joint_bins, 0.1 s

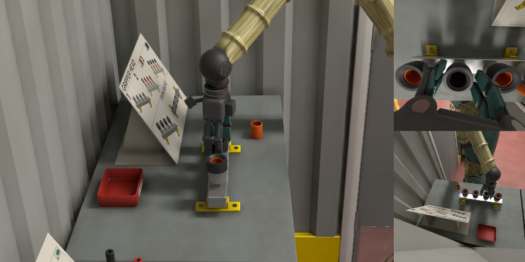R joints 150 11 14 98 -20 -55 56, 757 -196 995, 1 0 -100, -61 -79 -1, 64. Torso joints 495. Camera 1277 1266 1918, -26 -83 -50, -94 32 -4

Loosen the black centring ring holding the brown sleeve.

129 121 121 129 140 130 160 147 128
